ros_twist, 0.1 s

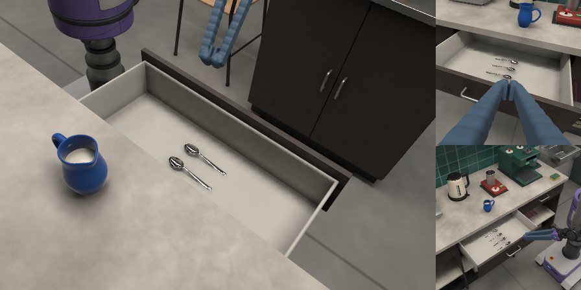R 635 -99 196, 22 -74 -63, -97 -25 -4, 0. Camera 1057 -695 729, -33 54 -77, 78 62 9

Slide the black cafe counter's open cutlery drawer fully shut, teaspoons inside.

twist: {linear: {x: -0.002, y: 0.110, z: -0.164}, angular: {x: 0.10, y: -0.01, z: 0.38}}
gripper: {position: 0.000}
